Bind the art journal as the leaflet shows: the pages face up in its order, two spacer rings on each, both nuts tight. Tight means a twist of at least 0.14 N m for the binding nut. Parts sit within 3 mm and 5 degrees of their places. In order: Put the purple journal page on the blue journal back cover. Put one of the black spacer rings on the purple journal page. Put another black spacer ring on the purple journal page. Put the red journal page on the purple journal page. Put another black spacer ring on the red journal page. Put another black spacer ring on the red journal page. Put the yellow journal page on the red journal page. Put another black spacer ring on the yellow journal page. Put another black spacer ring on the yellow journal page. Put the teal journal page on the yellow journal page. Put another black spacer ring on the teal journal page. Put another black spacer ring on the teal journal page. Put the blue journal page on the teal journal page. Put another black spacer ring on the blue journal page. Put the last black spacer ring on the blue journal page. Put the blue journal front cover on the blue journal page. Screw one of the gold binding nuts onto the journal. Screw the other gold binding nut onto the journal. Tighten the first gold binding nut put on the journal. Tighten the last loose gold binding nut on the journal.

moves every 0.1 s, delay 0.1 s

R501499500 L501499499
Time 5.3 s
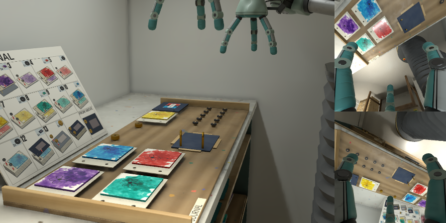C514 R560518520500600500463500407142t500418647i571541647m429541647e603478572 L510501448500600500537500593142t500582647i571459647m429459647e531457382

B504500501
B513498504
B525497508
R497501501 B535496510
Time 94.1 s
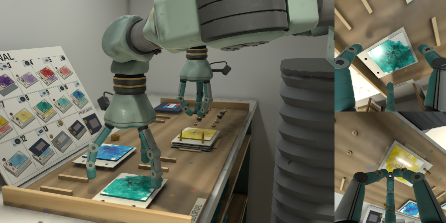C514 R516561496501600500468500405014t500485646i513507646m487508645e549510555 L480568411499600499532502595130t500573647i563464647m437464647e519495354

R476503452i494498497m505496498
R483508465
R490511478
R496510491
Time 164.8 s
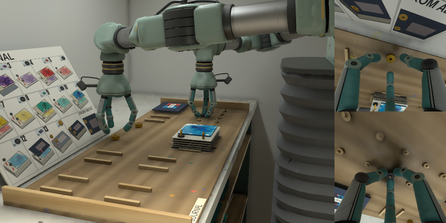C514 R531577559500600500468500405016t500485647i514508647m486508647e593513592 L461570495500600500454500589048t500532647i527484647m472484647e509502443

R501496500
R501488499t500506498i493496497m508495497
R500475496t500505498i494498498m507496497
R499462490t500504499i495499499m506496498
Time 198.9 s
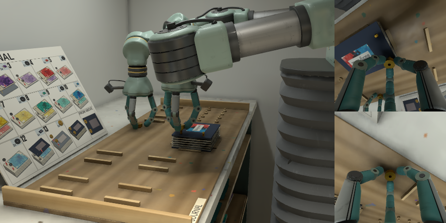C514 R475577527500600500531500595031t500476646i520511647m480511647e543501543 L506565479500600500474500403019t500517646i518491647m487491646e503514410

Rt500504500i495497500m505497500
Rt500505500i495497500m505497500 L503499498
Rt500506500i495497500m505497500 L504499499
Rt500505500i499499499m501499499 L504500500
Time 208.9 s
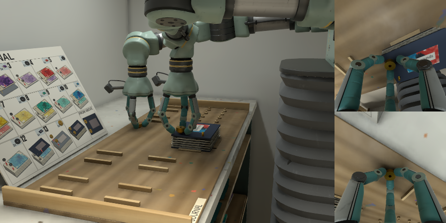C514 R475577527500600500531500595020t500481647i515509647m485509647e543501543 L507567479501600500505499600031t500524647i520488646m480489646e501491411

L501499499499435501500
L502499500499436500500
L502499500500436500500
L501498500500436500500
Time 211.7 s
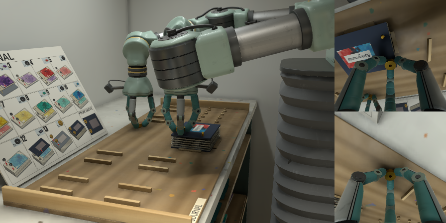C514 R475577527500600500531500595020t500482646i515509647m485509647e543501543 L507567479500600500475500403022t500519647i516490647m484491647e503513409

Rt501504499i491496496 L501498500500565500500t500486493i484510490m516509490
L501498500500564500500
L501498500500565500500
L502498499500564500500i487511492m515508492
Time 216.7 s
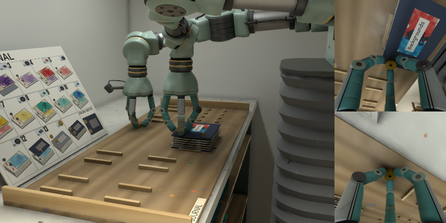C514 R475577527500600500531500595020t500481646i515509647m485509647e543501543 L507567479501600500576499565030t500523647i520488646m480489646e501486412

L501498500500435501500
L501499499500435501500
L501498500500435500500
L501499500500435500500
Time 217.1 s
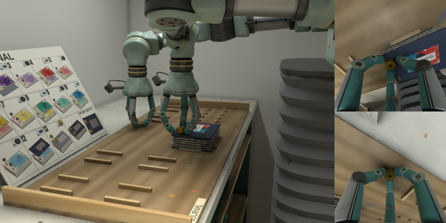C514 R475577527500600500531500595020t500481646i515509647m485509647e543501543 L507567479500600500505500600030t500523647i520488646m480489646e501491411

L501499500500435500500
L501499500500436500500
L502499500500436500500
L501499500500436500500
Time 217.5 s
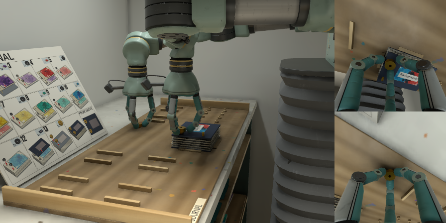C514 R475577527500600500531500595020t500481646i515509647m485509647e543501543 L507567479500600500431500572030t500523647i520488646m480489646e501496410

L501499500499435500500
L501499500500435500500
L502499500500435500500
L502499499500436500500
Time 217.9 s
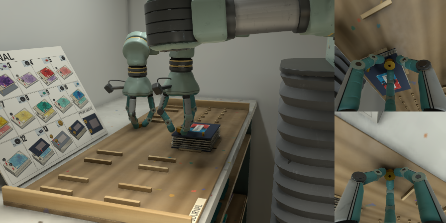C514 R475577527500600500531500595020t500481646i515509647m485509647e543501543 L507567479500600500400500500030t500523647i520488646m480489646e502503409

L501498499499436500500
L501499500499436500500
L501499500500435500500e504523502
L501499500500435500500
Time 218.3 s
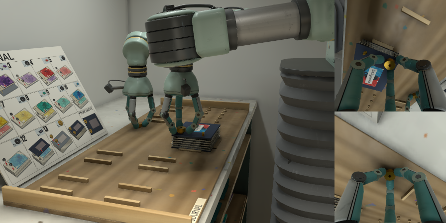C514 R475577527500600500531500595020t500481646i515509647m485509647e543501543 L507567479500600500431500428030t500523647i520488646m480489646e503509409

L502499500500435500500
L501498500500436501500
L502499500500439500500
L501498500500458500500
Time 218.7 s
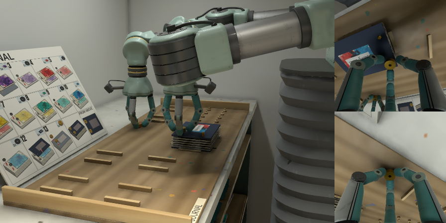C514 R475577527500600500531500595020t500481646i515509647m485509647e543501543 L507567479500600500504500400030t500523647i520488646m480489646e504517409

L501499500500479500500
hold
hold
hold
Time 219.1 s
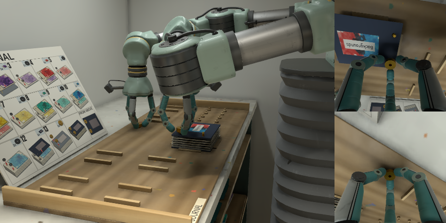C514 R475577527500600500531500595020t500481646i515509647m485509647e543501543 L507567479500600500532500405030t500523647i520488646m480489646e505519410

L502499500500503500500t500494499i496502500m504502500
L502499500500508500500
L501498500500527500500t500495500i496502500
L501498500500546500500t500501500i496502500m504502500
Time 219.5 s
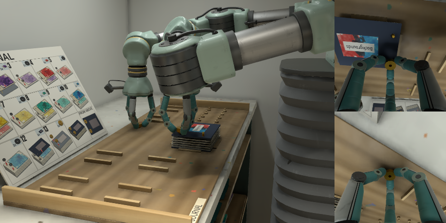C514 R475577527500600500531500595020t500481646i515509647m485509647e543501543 L507567479500600500520500402023t500519647i517490646m483490646e504518409

L500498500500559501500i496502500m504502500
L501499500500563500500i496503500m500499500
L501499500500564500500t500496499i497502498m504501498
L501499499500565500500t500491497i491506495m510505495
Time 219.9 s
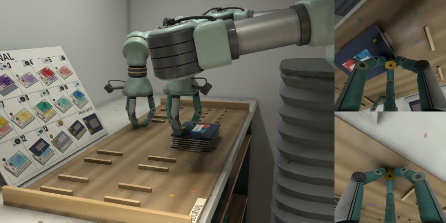C514 R475577527500600500531500595020t500481646i515509647m485509647e543501543 L507567479500600500447500415021t500520647i514491647m484491647e503510409

Ri493496497m508497496 L501499499500565500500t500486494i486509491m516509491
L501498500500565500500t500486494i485510491m516510491
L501498500500564500500
L501498500500564500500
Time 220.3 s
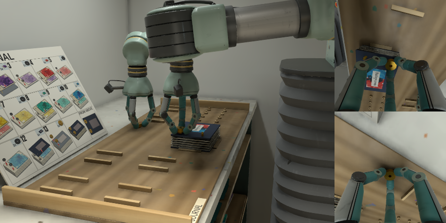C514 R475577527500600500531500595020t500481646i515509647m486509646e543501543 L507567479500600500402500480018t500518646i514491646m485491646e502503409

L502498500500564500500i485509491
L502498501500565500500
L502498501500565500500e499487502
L502499501500565500500
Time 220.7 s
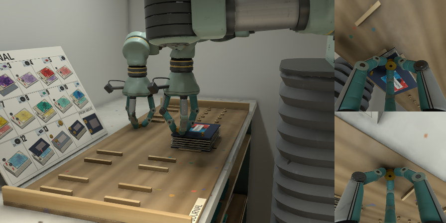C514 R475577527500600500531500595020t500481646i515509647m486509646e543501543 L507567479500600500418500557018t500518646i514492646m485491646e501496410

L502499501500565500500
L502498501500565500500
L502498501500565500500
L502498500500565500500i485508491
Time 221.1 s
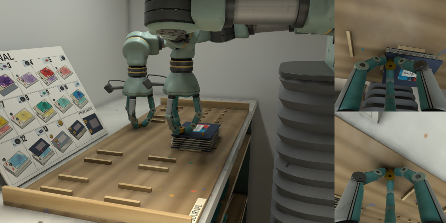C514 R475577527500600500531500595020t500481646i515509647m486509646e543501544 L507567479500600500484500599018t500517646i514492646m485491646e501491411

L502498500500564500500
L502498500500564500500
L502498500500564500500
L501499500500565500500
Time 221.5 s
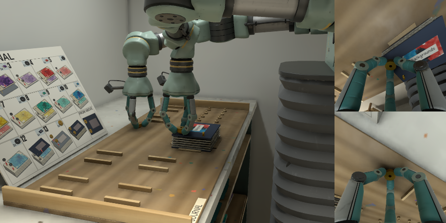C514 R475577527500600500531500595020t500481646i515509647m486509646e543501544 L507567479500600500560500580018t500517646i514491646m485491646e502486412

L501499500500565500500
L501499500500565500500
L501498500500565500500i485507492
L501498499500565500500
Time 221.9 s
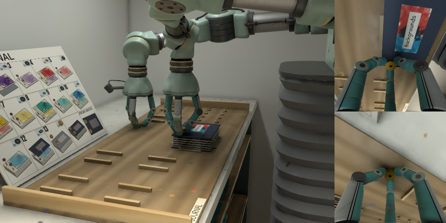C514 R475577527500600500531500595020t500481646i515509647m486509646e543501544 L507567479500600500599500511018t500517646i513491646m485491646e502482414

L501498499500564500500
L501499499500564500500
L501499500500565500500
L501498500500561501500
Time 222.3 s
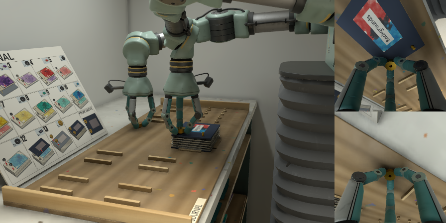C514 R475577527500600500531500595020t500481646i515509647m486509646e543501544 L507567479501600500577500436018t500517646i513491646m484491646e503478415

L501498500500542501500
L501498500500521500500
Lt500491496i491505496m512506494
hold
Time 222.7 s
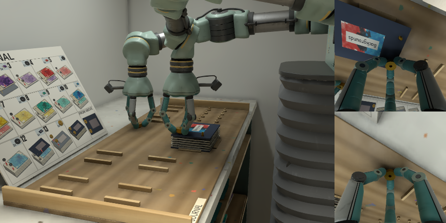C514 R475577527500600500531500595020t500481646i515509647m486509646e543501544 L507567479500600500548500412019t500517646i513491646m484491646e503477416

Lm513506494
hold
L501499500500499500500t500495497i494503497m508504496
L501499500500497500500t500499500i499501500m501501500
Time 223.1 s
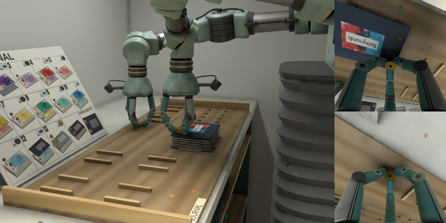C514 R475577527500600500531500595020t500481646i515509647m486509646e543501544 L507567479500600500548500412019t500518646i514490646m484490646e503477416

L501499500500488500500t500501500i501499500m499500500
L501499499500468500500t500502500i502499500m498499500
Rt501505498i492497497m506496497 L501499499500449500500t500503500i503498500m497498500
L501499499500439500500t500504500m497498500
